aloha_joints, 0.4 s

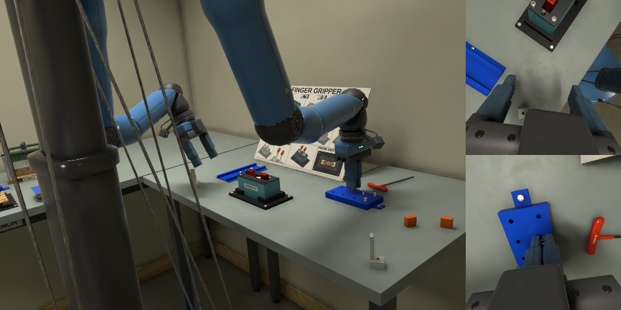R joints -1 16 78 0 -94 -79, 533 -207 838, 0 0 -100, 99 -17 0, 7. L joints 16 -13 120 27 -106 -84, 360 195 909, 11 -43 -90, -97 -24 0, 80. Torso joints 753. Base. Camera -410 -699 1238, 68 68 -27, 68 -72 -10
[0.283, -0.234, 2.090, 0.473, -1.843, -1.474, 0.85, -0.019, 0.275, 1.358, -0.001, -1.636, -1.378, 0.08, 0.753, 0.000, 0.000, 0.000]

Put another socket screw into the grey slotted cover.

[0.284, -0.234, 2.090, 0.473, -1.843, -1.475, 0.85, -0.038, 0.258, 1.499, -0.001, -1.759, -1.359, 0.00, 0.753, 0.000, 0.000, 0.001]
